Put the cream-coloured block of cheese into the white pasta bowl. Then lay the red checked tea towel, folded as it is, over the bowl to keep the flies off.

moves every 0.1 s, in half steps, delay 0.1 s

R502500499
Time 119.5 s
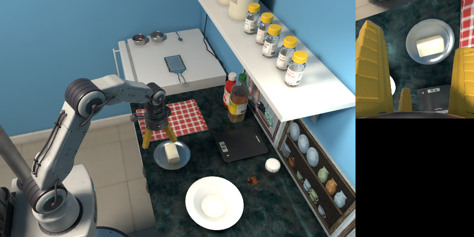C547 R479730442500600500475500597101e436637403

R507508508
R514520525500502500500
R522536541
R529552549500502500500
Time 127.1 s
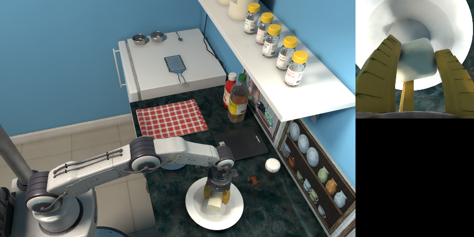C547 R536759393500600500530500595059e474676382

R500532500
R498542501
R497542500
R499536498
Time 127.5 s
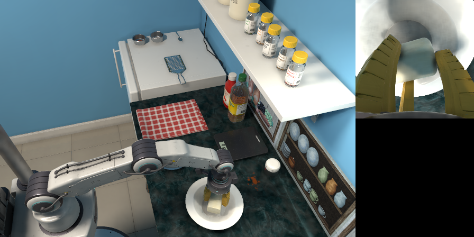C547 R536765393500600500530500595059e476680382

R500526500
R500514500
R499506498
hold
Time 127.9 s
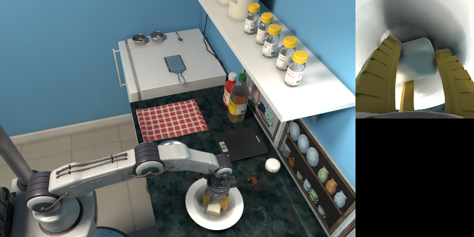C547 R536771394500600500530500595059e476683382

hold
R499502498500500500500
R499502498500500500514
R500502497500500500510
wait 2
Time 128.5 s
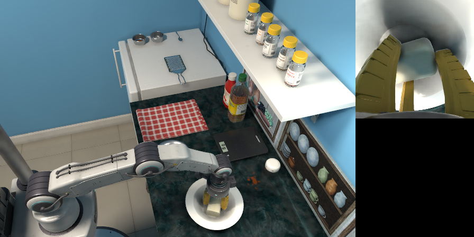C547 R536771394500600500530500595060e477684382

hold
hold
hold
hold
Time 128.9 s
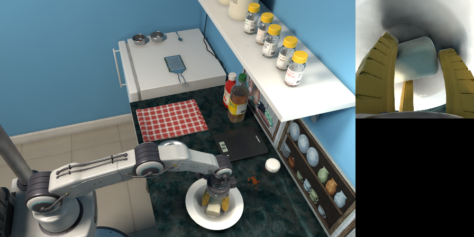C547 R536772393500600500530500595069e477684382

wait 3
R497474500500500500506
R496448501500498500500
R491422508502494499500
R483412520500488497500
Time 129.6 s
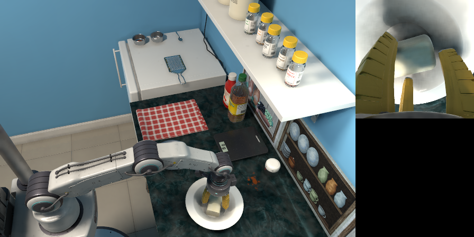C547 R536766394500600500529500596073e476680382

R469426537500476497500
R457454551500468497500
R452480557500464497500
R452494560502464496500
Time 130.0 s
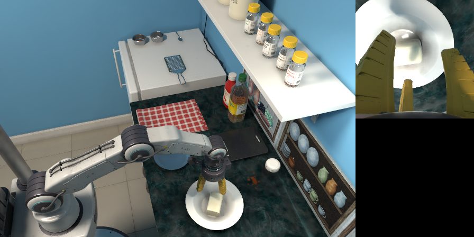C547 R530752401503600501514499599076e469665386

R452502560502462496500
R452502560502462496500
R452502557502464496500
R452500557500464494500
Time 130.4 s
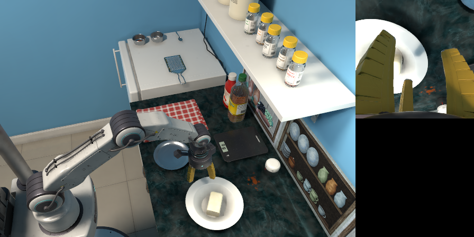C547 R518751416506600502482499598076e461656394

R452502560500464494500
R452502560502464496500
R452502560500462497500
R452500560500462494500
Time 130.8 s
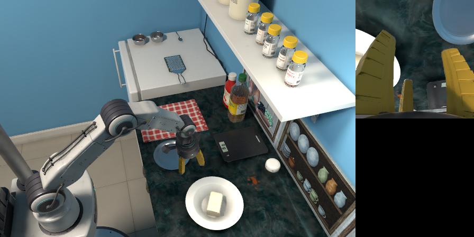C547 R509752428509600504459499591076e456653399

R452502560500464494500
R452502560500464494500
R452502560500464494500
R452502560500464494500
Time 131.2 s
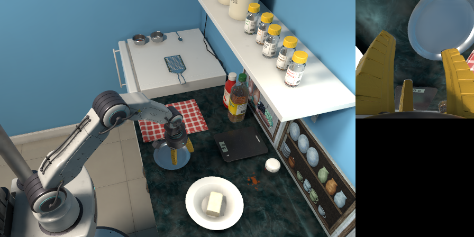C547 R499752441511599507436501576076e450651406

R450502559500464494500
R452502560500464494500
R450502562500464494500
R450502562500462494500
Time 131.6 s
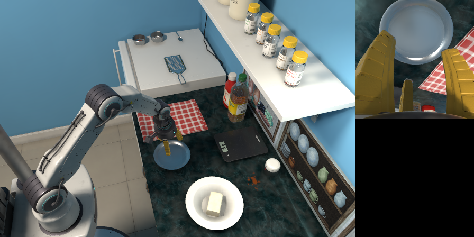C547 R488753456512599512416504553076e443650414

R450502559500462494500
R450502559502464493500
R450502562502464493500
R450502562502464493500
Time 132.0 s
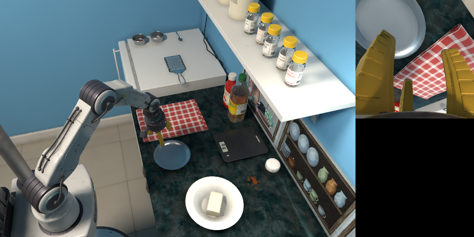C547 R478753467513598515405508531076e438651419

R450502562502464493500
R452502560502464493500
R452502560502464493500
R450502562502464493500
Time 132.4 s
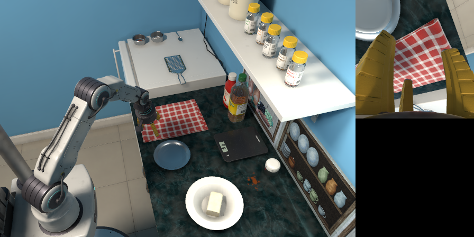C547 R467754482513597520401513501076e431654426

R450500562502464493500
R450502559502464493500
R455502552502468493500
R461500547502472493500
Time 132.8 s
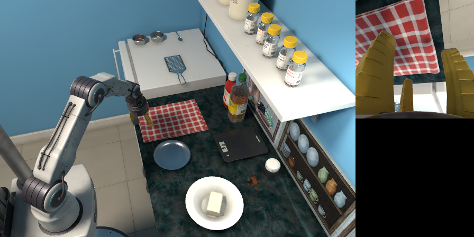C547 R456755496512596524405518475076e426657432

R470500536502478496500
R478500524502486496500
R488500510502492499500
hold
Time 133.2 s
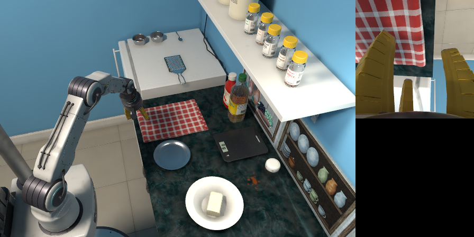C547 R450755503511596527410521461076e423659435

hold
hold
R510520502
R518544506
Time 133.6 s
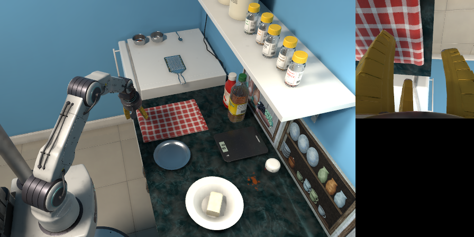C547 R450755503511596527411522461076e423659435

R521562509500502500500
R519566513
R515560511
R511546509
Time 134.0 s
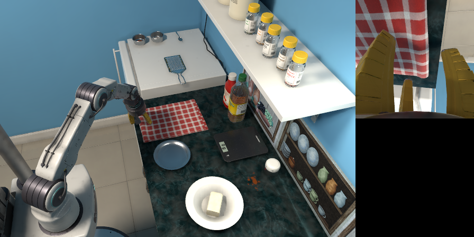C547 R454770506511596526410521462076e426672440

R507526505
R504514502
hold
R500502497
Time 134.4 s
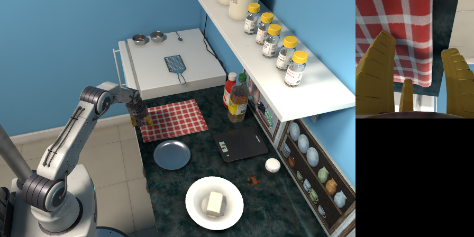C547 R455774507512596527410522462076e427676441

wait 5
R502500499
hold
hold
hold
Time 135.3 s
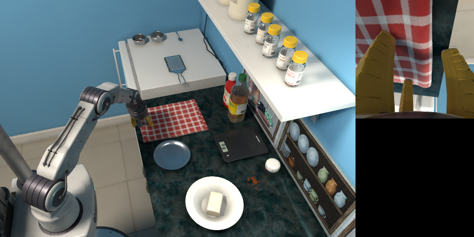C547 R455774507512596527410522462076e427676441

R500498497
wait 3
R502500499500500500460
R502500499500500500460
R502500499500500500460
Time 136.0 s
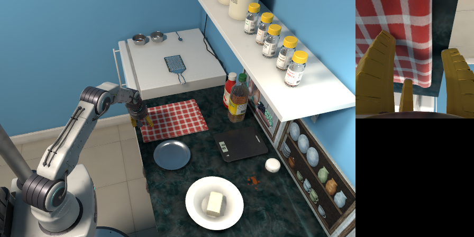C547 R455774507512596527410522462076e427676441

hold
R500500497500500500460
R500500497500500500460
R502498499500500500460
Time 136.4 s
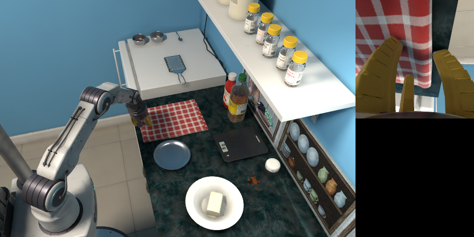C547 R455775507512596527410522462051e427676441

R502498499500500500460
R500498497500500500462
hold
R502498499
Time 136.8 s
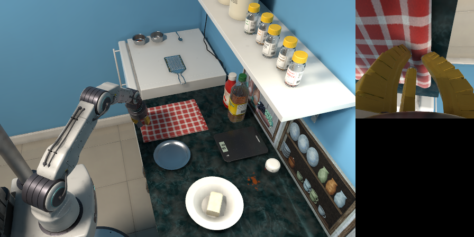C547 R455774507512596527410522462013e427676441

hold
hold
hold
hold
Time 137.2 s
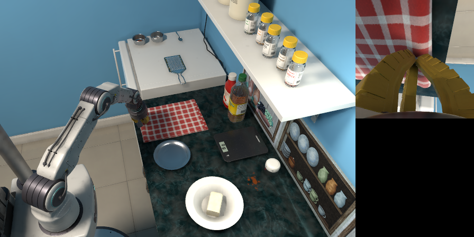C547 R455774507512596527410521462001e427676441

R502500499
R502502499
hold
R500500497
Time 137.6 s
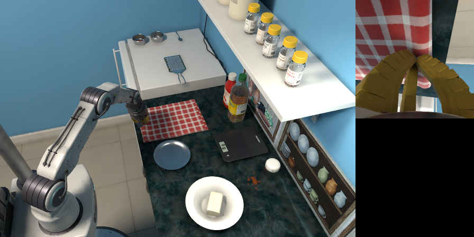C547 R455775507512596527410521462001e427677441

R500500497
hold
R502502499
hold
R502502496
R500502497
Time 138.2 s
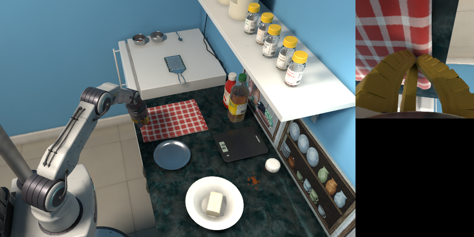C547 R455775507512596527410521462001e427677441

R502502499
hold
hold
hold
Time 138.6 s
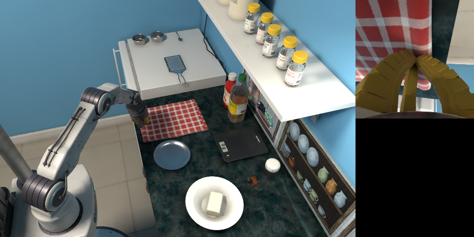C547 R455776507512596527410522462001e427677442

R500492497500500500540
R500484497500500500540
R500482497502500499540
R500488494500500500540
R500492494500500500540
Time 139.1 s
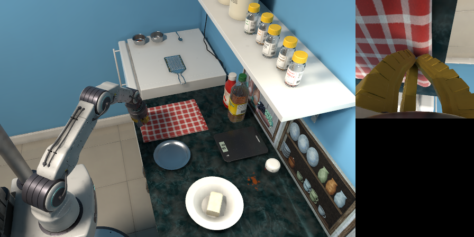C547 R455773507512596527410522462004e427675441

R500492497500500500540
R500496497500500500540
R502498499500500500540
R502502499500500500538
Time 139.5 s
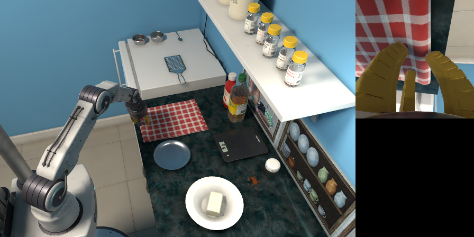C547 R455772506512596527410522461038e427674441

hold
R502504499
R503504500
R503506500
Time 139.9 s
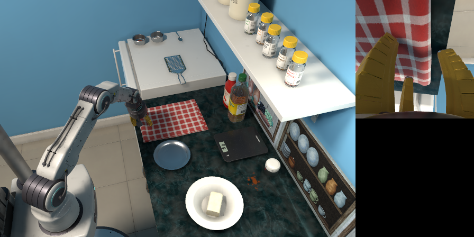C547 R455773507512596527410522461076e427675441

R502506499
R502504499
hold
hold
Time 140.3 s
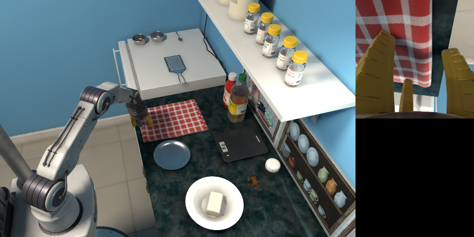C547 R455774507512596527410522461077e427676441

hold
R500500497
R502502499
R502504499
R502504499
hold
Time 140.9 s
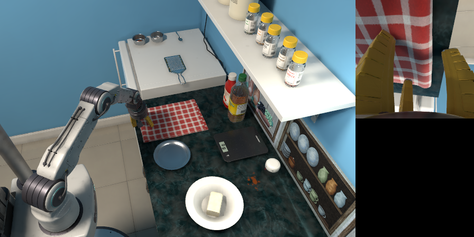C547 R455775507512596527410522461077e427677441

R502502499
R502502499
R503504500
hold
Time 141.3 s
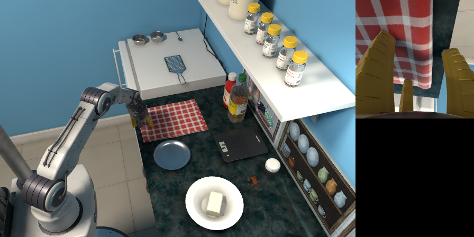C547 R455775507512596527410522461077e427677442

hold
R503506500502500499460
R503506500502500499460
R503506500502500499460
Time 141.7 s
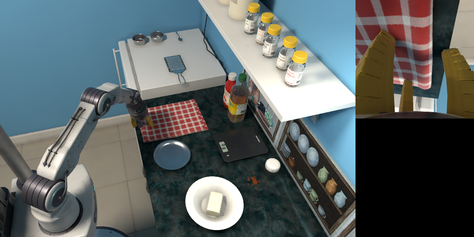C547 R455775507511596526410521461077e427677442

R503508500
R506508500503502500460
R510508502504502499460
R511508501504502499460
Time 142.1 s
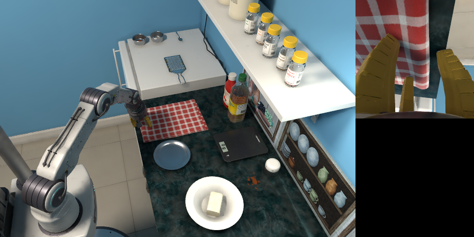C547 R454775507511596526410521461061e427678442

R511508498502500499460
R510506496502500499460
R507502496
hold
